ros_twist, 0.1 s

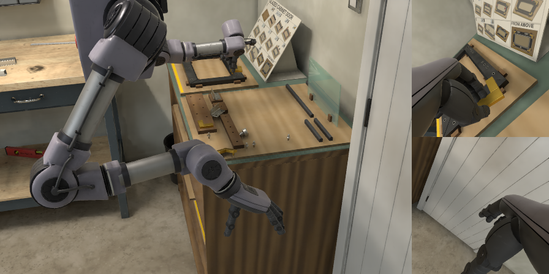R 257 -318 93, -1 -10 -100, 100 5 -1, 96, tips 15 -12 123, 26 105 124, 5 106 125, -16 106 122, -40 102 103. L 432 637 105, -3 3 -100, -16 -99 -3, 12, tips 15 -34 124, 22 -61 125, 5 -61 125, -12 -43 56, -28 -40 51. Base. Camera 31 -1135 843, 13 85 -51, 98 -18 -4

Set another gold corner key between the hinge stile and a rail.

right_twist: {linear: {x: 0.000, y: 0.000, z: 0.000}, angular: {x: 0.00, y: 0.00, z: 0.00}}
right_gripper: {position: 0.096}
right_thumb: {thumb_x: 0.000, thumb_y: 0.000, thumb_z: 0.000}
right_index: {index_x: 0.000, index_y: 0.000, index_z: 0.000}
right_middle: {middle_x: 0.000, middle_y: 0.000, middle_z: 0.000}
right_ring: {ring_x: 0.000, ring_y: 0.000, ring_z: 0.000}
right_little: {little_x: 0.000, little_y: 0.000, little_z: 0.000}
left_twist: {linear: {x: 0.039, y: 0.153, z: -0.074}, angular: {x: -0.18, y: -0.05, z: 0.37}}
left_gripper: {position: 0.000}
left_thumb: {thumb_x: 0.000, thumb_y: 0.000, thumb_z: 0.000}
left_index: {index_x: 0.000, index_y: 0.000, index_z: 0.000}
left_middle: {middle_x: 0.000, middle_y: 0.000, middle_z: 0.000}
left_ring: {ring_x: 0.000, ring_y: 0.000, ring_z: 0.000}
left_little: {little_x: 0.000, little_y: 0.000, little_z: 0.000}
cmd_vel: {linear: {x: 0.000, y: 0.000}, angular: {z: 0.00}}
